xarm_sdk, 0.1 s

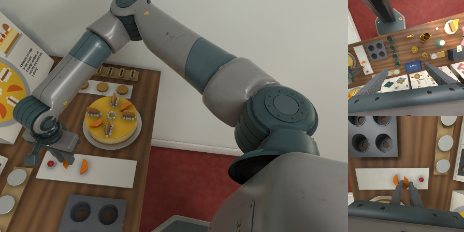R 547 -244 73, 0 0 -100, 100 -5 0, 20. L 476 216 432, 0 0 -100, 0 100 0, 128. Base. Camera 245 -4 801, -1 -56 -83, -98 -17 13
right.set_servo_cartesian([547.4, -243.9, 73.0, 179.9, 0.0, 87.0])
right.set_gripper_position(136)
left.set_servo_cartesian([476.0, 215.6, 432.0, -180.0, -0.1, -179.9])
left.set_gripper_position(850)
base.move(0.0, 0.0, 0.0)

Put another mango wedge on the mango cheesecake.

right.set_servo_cartesian([540.0, -282.5, 129.2, 180.0, -0.1, 96.9])
right.set_gripper_position(123)
left.set_servo_cartesian([475.7, 215.2, 432.3, -180.0, -0.1, -180.0])
base.move(-0.2, 0.1, 0.0)
